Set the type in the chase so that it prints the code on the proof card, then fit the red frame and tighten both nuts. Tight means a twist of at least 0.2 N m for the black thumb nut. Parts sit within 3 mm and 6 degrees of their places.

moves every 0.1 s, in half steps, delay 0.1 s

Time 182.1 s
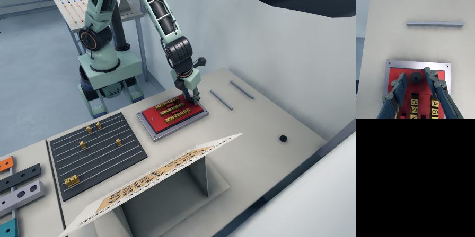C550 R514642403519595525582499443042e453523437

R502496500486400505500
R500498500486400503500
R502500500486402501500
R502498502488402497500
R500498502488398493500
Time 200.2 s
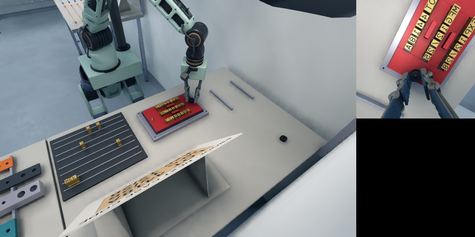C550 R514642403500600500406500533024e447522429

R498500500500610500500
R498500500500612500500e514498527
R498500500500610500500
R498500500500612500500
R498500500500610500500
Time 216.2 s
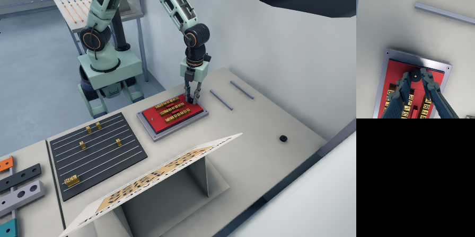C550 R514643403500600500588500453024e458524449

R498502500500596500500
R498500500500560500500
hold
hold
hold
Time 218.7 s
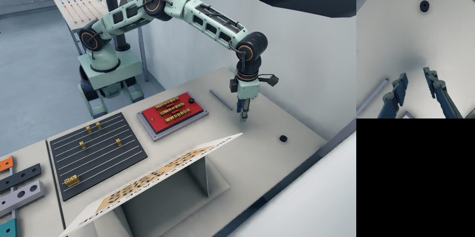C550 R565636373520598500498500400040e483559429

R599508446495518450500
R595516452493516450500
R584524463491510450500
R567532474491504454500
R545532485492502462500e493506476
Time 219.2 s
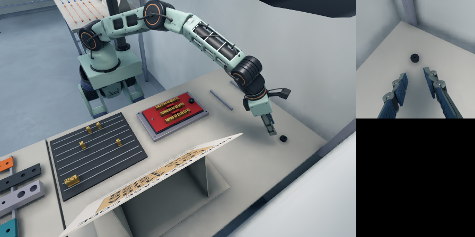C550 R590640360559580491484501401040e483565421

R532528492494502470500
R520518495495502480500
hold
hold
hold
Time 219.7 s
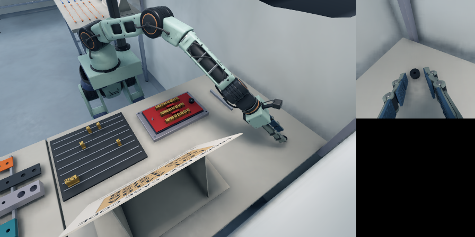C550 R598646357575565487482500402040e481567416

hold
hold
R516516501
R530530500
R530534500
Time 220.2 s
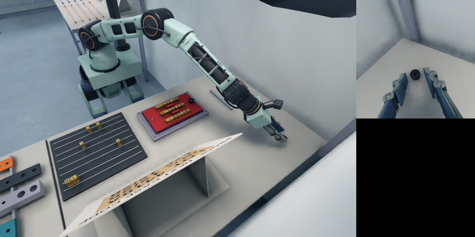C550 R600648357575565486483500402040e482569416

R518522501
R508516500500500498500
R506518500
hold
R502518500500500502490
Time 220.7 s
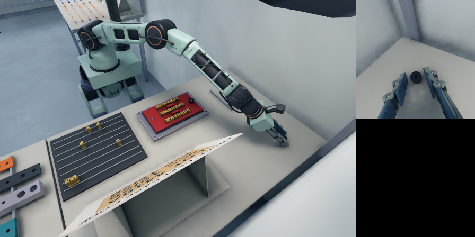C550 R604651357576564487483500401041e485577415

R502518500500500502490
R502518500500500502490
R500518500500502502490
R500518500500502502490
R500518500500500502490
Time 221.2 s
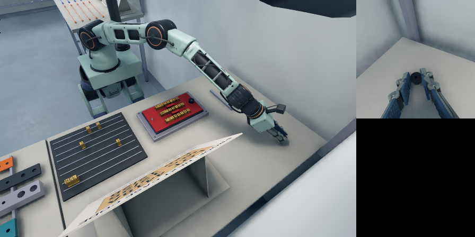C550 R604652357576563486482500402025e485578415

R500518500500500502490
R498518500500500502490
R492506502
R478484503
R462458506
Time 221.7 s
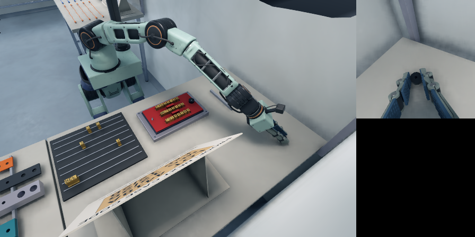C550 R603651357576564486482500402024e484576415

R456428507500498502500
R446428507500494502500
R436444508500492502500
R422462509502492502500
R406478510502490502500
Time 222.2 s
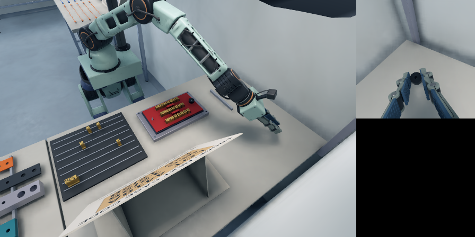C550 R589636359576564488486499401024e475555416

R394490511502488500500e431432482
R390498511502488500500
R391502513500488502500
R390502511500488502500
R388500511502488502500
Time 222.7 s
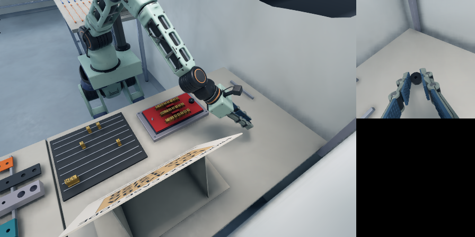C550 R564634362577564495494499400024e457538412

R390500511502486502500
R390502511502486502500
R390502511502486500500
R390500511500486500500
R390500511500488500500
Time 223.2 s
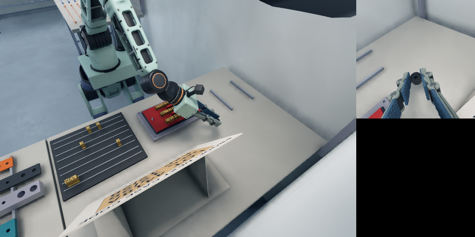C550 R531634365577564504506499400024e441528411

R390500511502488502500
R390502509502486502500
R388502511502486502500
R390500511500488500500
R390500511500488500500
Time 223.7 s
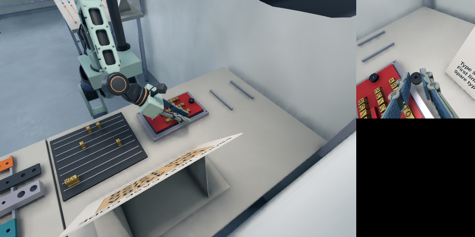C550 R502634369576564512516500401024e429523412

R388500509502488500500
R392502509502488502500
R392502509502488502500
R402502508500488500500
R418506507500490500500
